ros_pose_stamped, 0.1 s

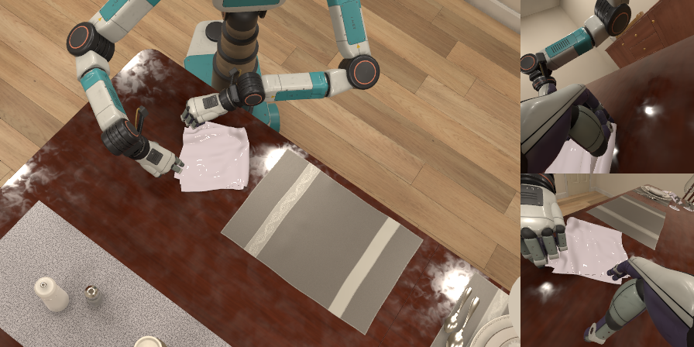R 471 -301 32, -39 3 -92, 56 80 -21, 93, tips 15 -10 122, 24 103 119, 5 106 123, -9 31 78, -19 32 71. L 354 -211 18, 3 -34 -94, -8 94 -34, 0, tips 21 -45 80, 18 -48 119, 6 -36 87, -9 -32 78, -20 -32 71. Camera 1191 -333 1557, -38 18 -91, 17 98 12
right_pose: {position: {x: 0.4714, y: -0.3008, z: 0.0315}, orientation: {x: -0.313, y: -0.929, z: 0.047, w: 0.193}}
right_gripper: {position: 0.0931}
right_thumb: {thumb_x: 0.0146, thumb_y: -0.0103, thumb_z: 0.1224}
right_index: {index_x: 0.0241, index_y: 0.1035, index_z: 0.1191}
right_middle: {middle_x: 0.0048, middle_y: 0.1057, middle_z: 0.1232}
right_ring: {ring_x: -0.0086, ring_y: 0.0313, ring_z: 0.0784}
right_little: {little_x: -0.0186, little_y: 0.0322, little_z: 0.0709}
left_pose: {position: {x: 0.3539, y: -0.2105, z: 0.0179}, orientation: {x: -0.041, y: 0.984, z: -0.175, w: 0.007}}
left_gripper: {position: 0.0000}
left_thumb: {thumb_x: 0.0213, thumb_y: -0.0447, thumb_z: 0.0800}
left_index: {index_x: 0.0179, index_y: -0.0484, index_z: 0.1188}
left_middle: {middle_x: 0.0061, middle_y: -0.0364, middle_z: 0.0866}
left_ring: {ring_x: -0.0087, ring_y: -0.0316, ring_z: 0.0781}
left_little: {little_x: -0.0197, little_y: -0.0317, little_z: 0.0713}

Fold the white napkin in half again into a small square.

right_pose: {position: {x: 0.4712, y: -0.3017, z: 0.0350}, orientation: {x: -0.313, y: -0.928, z: 0.047, w: 0.194}}
right_gripper: {position: 0.0927}
right_thumb: {thumb_x: 0.0147, thumb_y: -0.0098, thumb_z: 0.1223}
right_index: {index_x: 0.0242, index_y: 0.1037, index_z: 0.1191}
right_middle: {middle_x: 0.0058, middle_y: 0.1057, middle_z: 0.1232}
right_ring: {ring_x: -0.0087, ring_y: 0.0309, ring_z: 0.0786}
right_little: {little_x: -0.0176, little_y: 0.0322, little_z: 0.0711}
left_pose: {position: {x: 0.3634, y: -0.2148, z: 0.0254}, orientation: {x: -0.041, y: 0.984, z: -0.175, w: 0.007}}
left_thumb: {thumb_x: 0.0206, thumb_y: -0.0451, thumb_z: 0.0795}
left_index: {index_x: 0.0179, index_y: -0.0497, index_z: 0.1189}
left_middle: {middle_x: 0.0066, middle_y: -0.0366, middle_z: 0.0875}
left_ring: {ring_x: -0.0083, ring_y: -0.0315, ring_z: 0.0783}
left_little: {little_x: -0.0197, little_y: -0.0317, little_z: 0.0712}
